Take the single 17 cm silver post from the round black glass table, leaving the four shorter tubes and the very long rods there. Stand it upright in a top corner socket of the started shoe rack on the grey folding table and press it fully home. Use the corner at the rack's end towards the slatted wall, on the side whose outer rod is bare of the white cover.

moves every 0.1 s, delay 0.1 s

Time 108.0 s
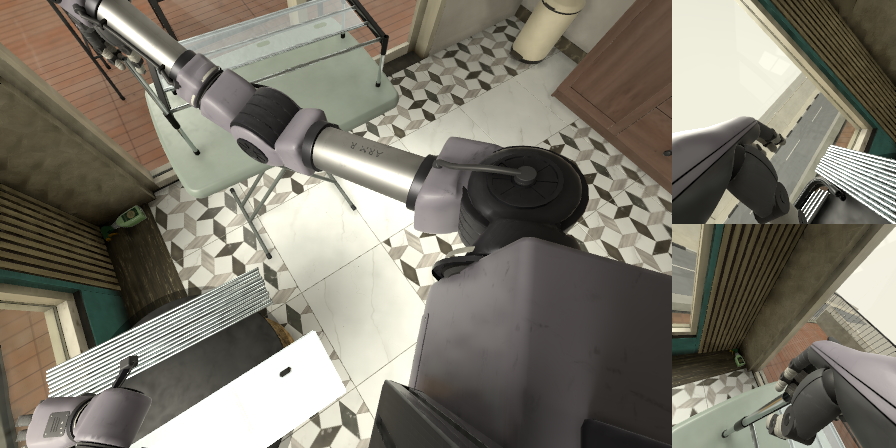C569 R394608378500600500408500538026t515523625i522562626m505566625r489540566l473537560e474593325 L373668216462591484592539502096t515512623i526395624m505394625r484394622l460398603e484653185

Rt500505500i499494500m500495500
Rt500506500i499494500m500495500
Rt500506500i499493500m500495500
Rt500506500m500495500
Rt500506500i500498499m500495500
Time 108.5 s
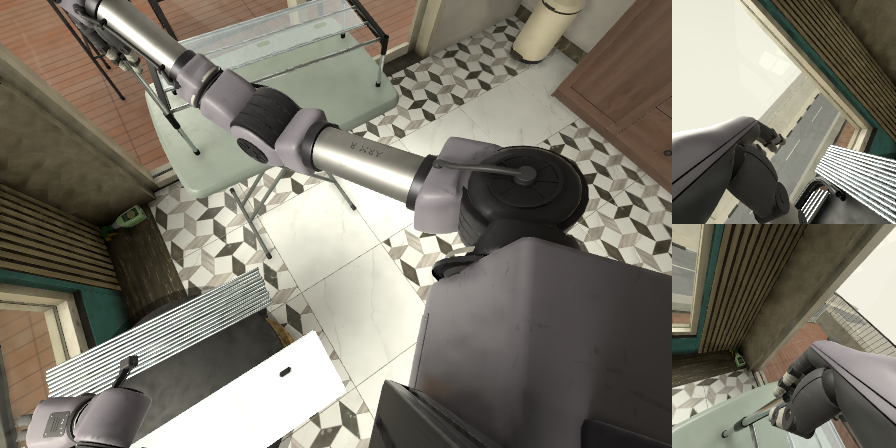C569 R394608378500600500408500538012t515530625i521555626m505559625r489540566l473537560e474593325 L373668216462591484592539502096t515512623i526395624m505394625r484394622l460398603e484653185

Rt500501500i500499499m500495500
Ri500499499m500495500
Rt501508498i499493498m500499499l500500499
Rt502515496i499492498m500498498r500500497l500500498
Rt502520494i499490497m500496497l500500497
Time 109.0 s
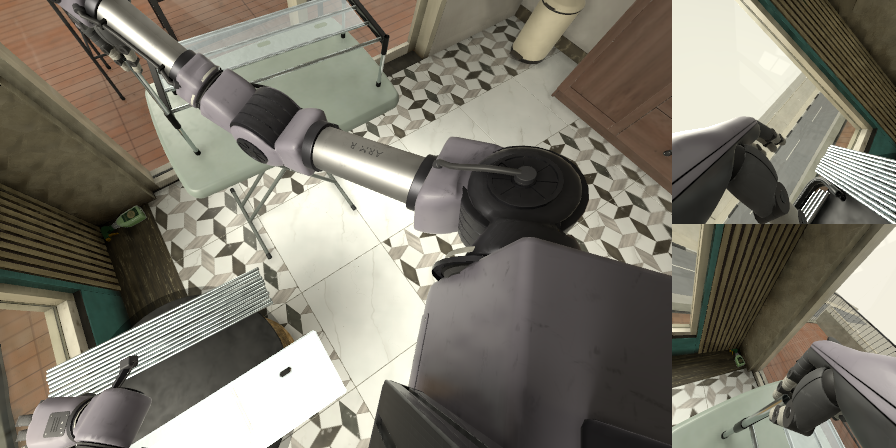C569 R394608378500600500408500538007t514530625i521552626m505552625r489540566l473537560e474593325 L373668216462591484592539502096t515512623i526395624m505394625r484394622l460398603e484653185

Ri499489496r500500497
Ri499487495r500500497l500500497
Rt502513496i499490496m500499499
Rr500500497l500500498
Rr500500497l500500498
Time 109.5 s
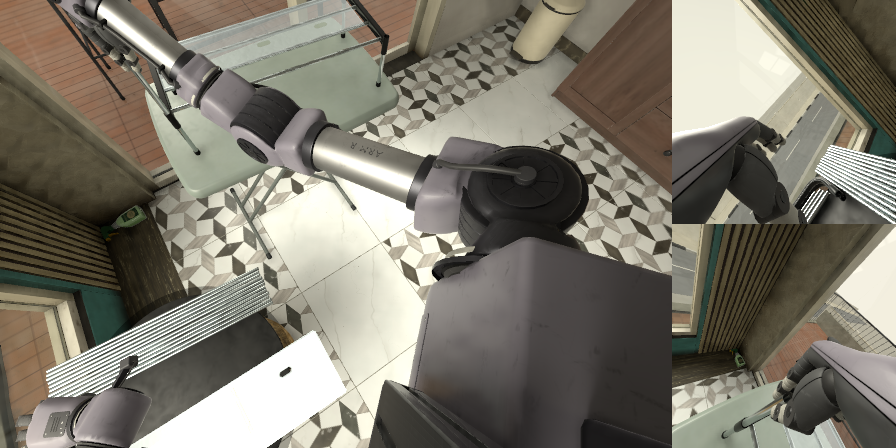C569 R394608378500600500408500538004t514532625i521552626m505551624r489540561l473537555e474593325 L373668216462591484592539502096t515512623i526395624m505394625r484394622l460398603e484653185

Ri499492497l500501498
Rt503514496r500501497l500501498
hold
R500499500
Rt503515496m500500501r500501499l500501499
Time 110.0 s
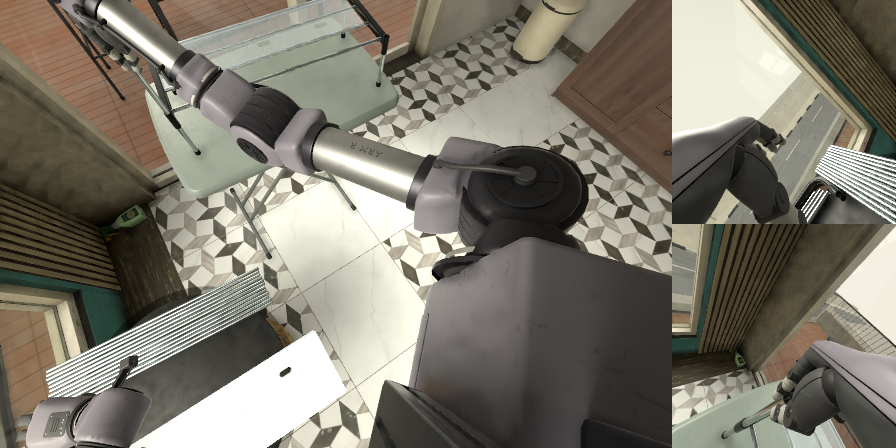C569 R394608378500600500408500538005t514531625i521551626m505551623r488541557l473538553e474593325 L373668216462591484592539502096t515512623i526395624m505394625r484394622l460398603e484653185

R500499501
R500498501
R500498500t504516496m500498499r500501499l500501499
R500498500t502514496i500498500m500493496
Rt501513496i500496499m500492496
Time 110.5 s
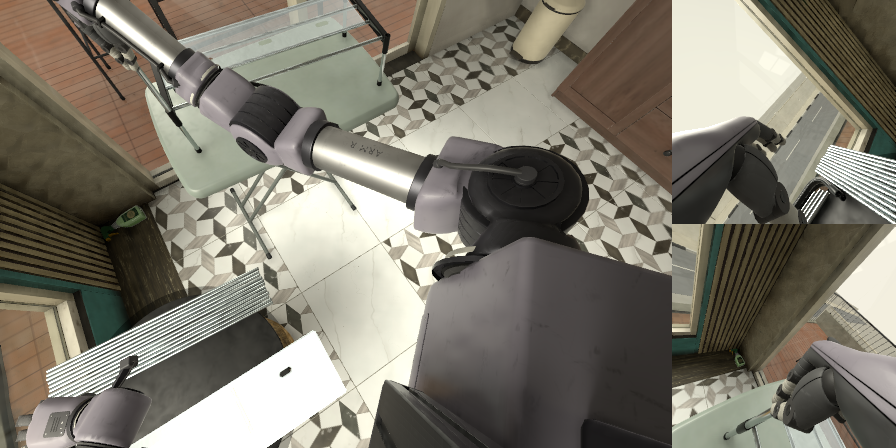C569 R394608378500600500408500538000t516535624i520545624m505555626r488543555l472540551e474593325 L373668216462591484592539502096t515512623i526395624m505394625r484394622l460398603e484653185

hold
hold
Rt501513496m500492496
R500499500t501514496i500495498
Rm500491496
Rt501515495
hold
Rm500490495
Rt501516495
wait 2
R500500498
R500500497
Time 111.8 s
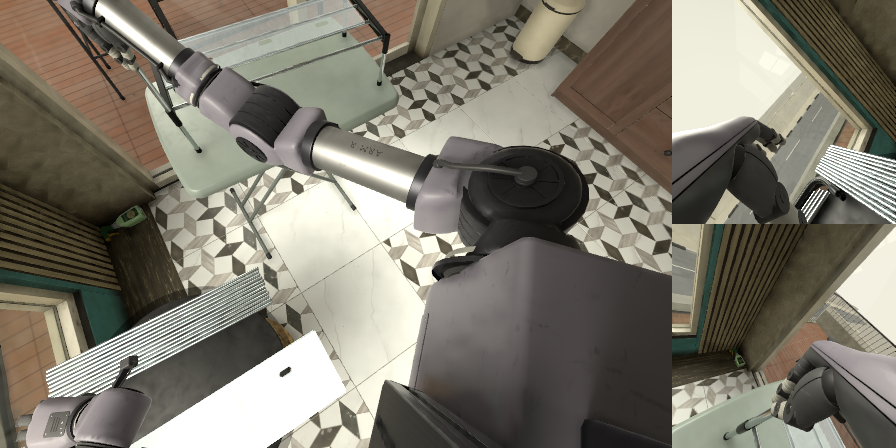C569 R394607378500600500408500538000t515536625i520545624m505555626r488543555l472540551e474593325 L373668216462591484592539502096t515512623i526395624m505394625r484394622l460398603e484653185

R500501496
R500501496
R500501497
R500502498t502512496i500497499m500498500
Rt502514495i500496498m500498500
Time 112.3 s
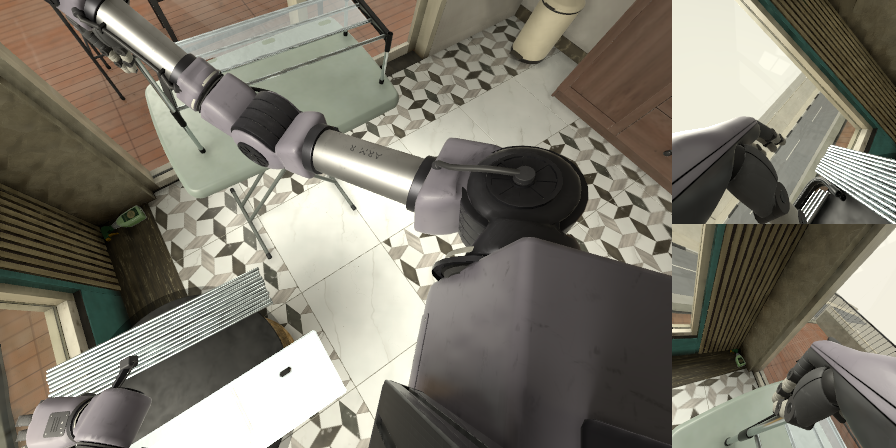C569 R394608376500600500408500538000t514539624i520547624m505547622r488543555l472540551e474594324 L373668216462591484592539502096t515512623i526395624m505394625r484394622l460398603e484653185

hold
hold
Rt502512496i500495498m500498499
Rt501498501i501509502m500512503r500499503l500499502
Rt500470503i503533504m500531505r500499505l501498505
Rt499455501i505548501m500550502r500496507l500499506
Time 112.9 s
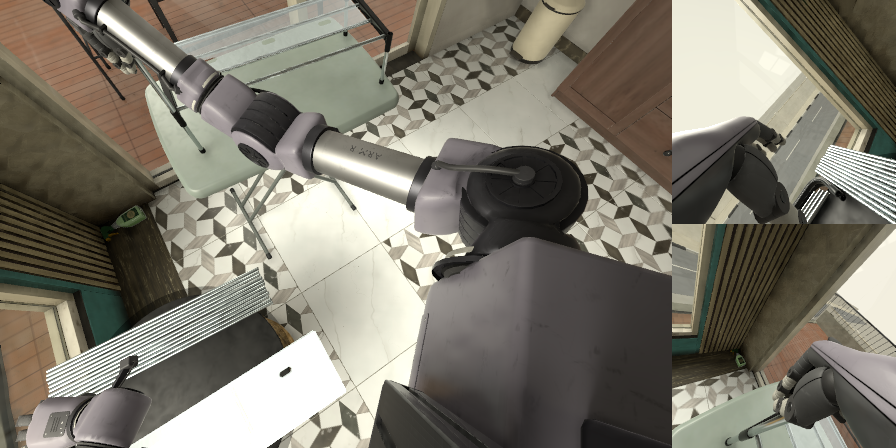C569 R394608376500600500408500538000t515540624i521553626m505553625r488542557l472539552e474595324 L373668216462591484592539502096t515512623i526395624m505394625r484394622l460398603e484653185

Rt501458499i504540499m500540500r500498507l500499505
Rt501472497i503526496m500524498r500499506l500499504
Rm500512497
Rt500494499
Rm500504499
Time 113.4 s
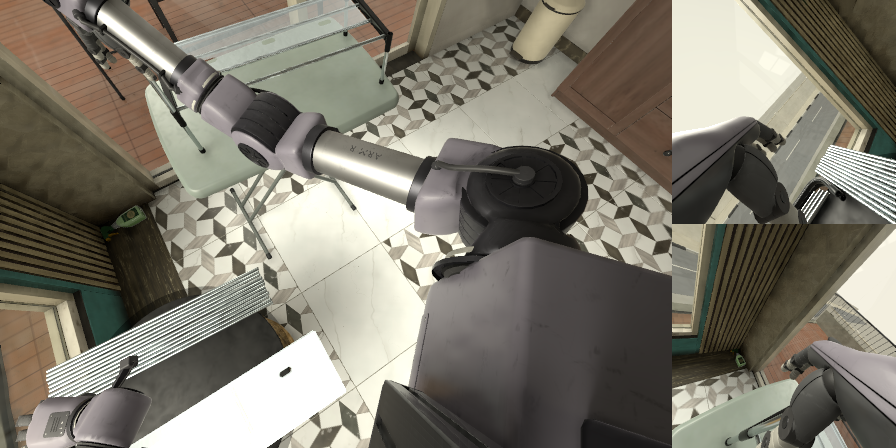C569 R394608376500600500408500538096t515490624i526602626m505602626r489540566l473537559e474595324 L373668216462591484592539502096t515512623i526395624m505394625r484394622l460398603e484653185

hold
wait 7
R500497500
R500494500
R500490499
R500487499
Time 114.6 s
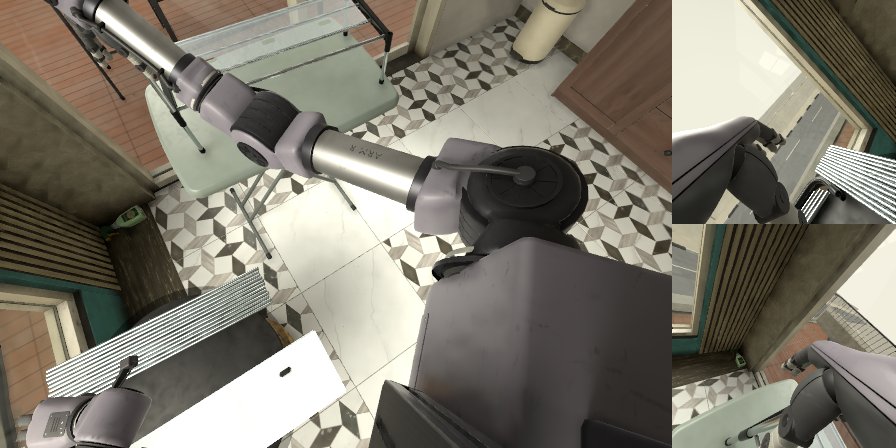C569 R394607376500600500408500538096t515489624i526602625m505604625r489540566l473537559e474593324 L373668216462591484592539502096t515512623i526395624m505394625r484394622l460398603e484653185

R500484500
R500483500
R501481499
R503481498500500501500
R506482495501500502500
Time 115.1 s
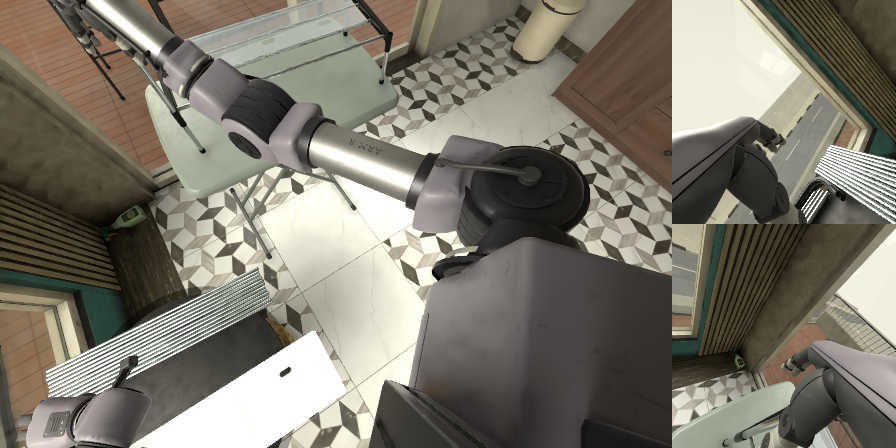C569 R395598376500600500408500538096t515489624i526602625m505604625r489540566l473537559e472588324 L373668216462591484592539502096t515512623i526395624m505394625r484394622l460398603e484653185

R509484492501500502500
R513486486501500503500
R517487483502500504500
R522489479502500505500
R525490477502500506500
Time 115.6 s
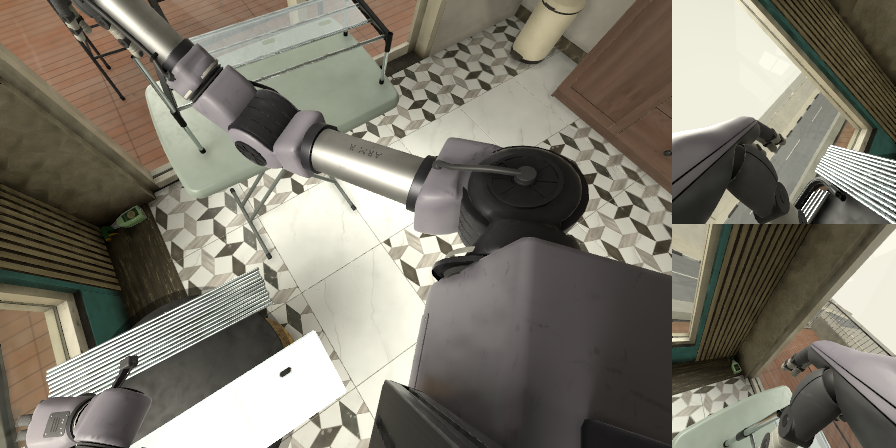C569 R401590370494600503408493538096t515489624i526602625m505604625r489540566l473537559e475598323 L373668216462591484592539502096t515512623i526395624m505394625r484394622l460398603e484653184

R526492476502500506500
R525495476503500506500
R524497477502499506500
R522498479502499505500
R519499483501500504500
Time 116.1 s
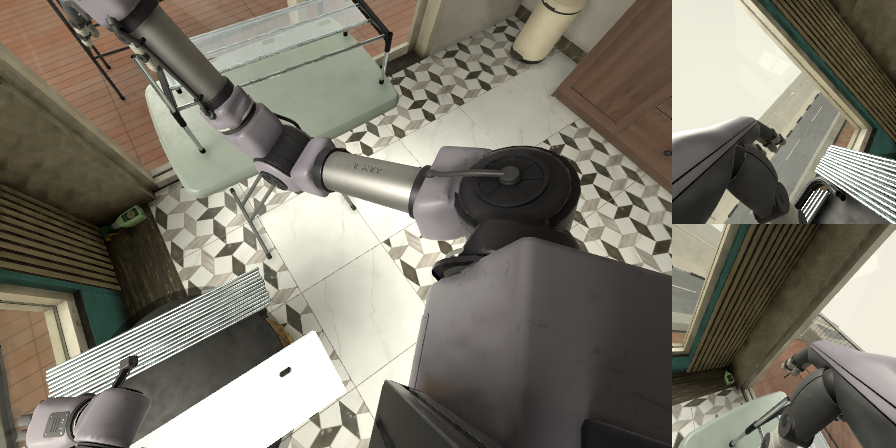C569 R412586358483598508409481538096t515489624i526602625m505604625r489540566l473537559e479610322 L373668216462591484592539502096t515512623i526395624m505394625r484394622l460398603e484653184

R516500486501500504500
R512500490501500503500
R509500493
R504500497500500500500
hold
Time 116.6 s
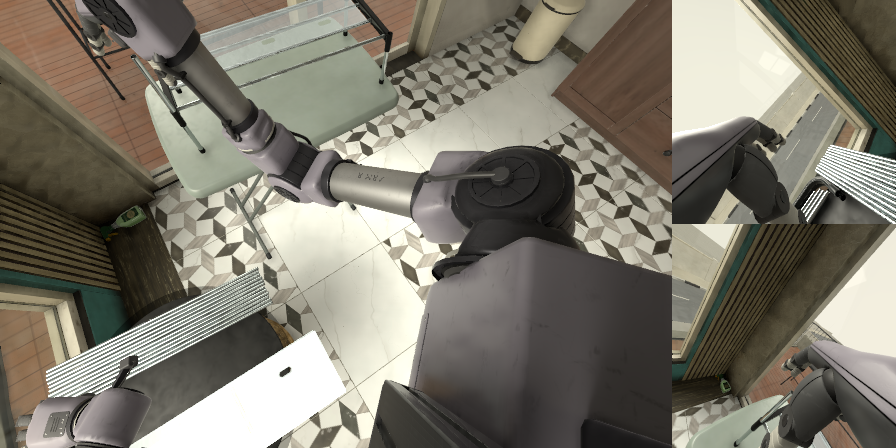C569 R420586352476597510411474537096t515489624i526602625m505604625r489540566l473537559e483618320 L373668216462591484592539502096t515512623i526395624m505394625r484394622l460398603e484653185

R500500500
hold
hold
hold
hold
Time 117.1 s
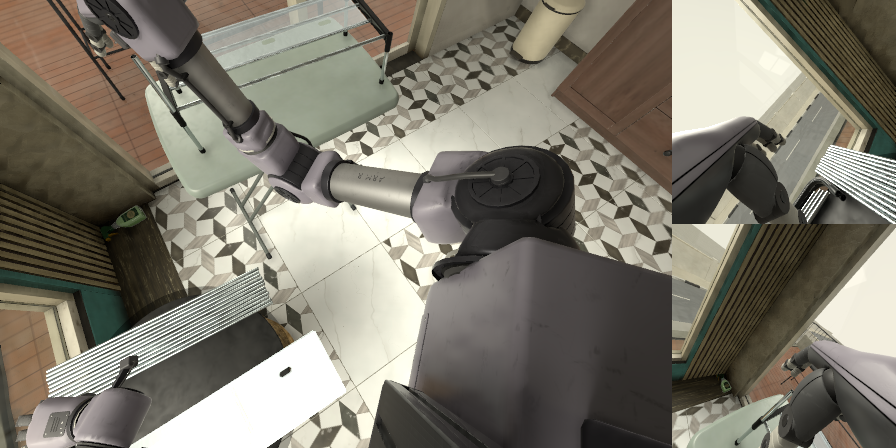C569 R420586352476597510411474537096t515489624i526602625m505604625r489540566l473537559e483618320 L373668216462591484592539502096t515512623i526395624m505394625r484394622l460398603e484653185

hold
hold
hold
hold
hold
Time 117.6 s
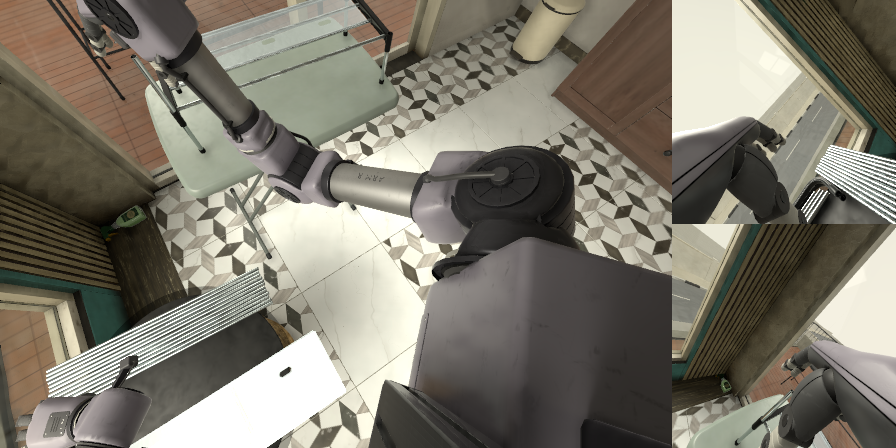C569 R420586352476597510411474537096t515489624i526602625m505604625r489540566l473537559e483618320 L373668216462591484592539502096t515512623i526395624m505394625r484394622l460398603e484653185

done
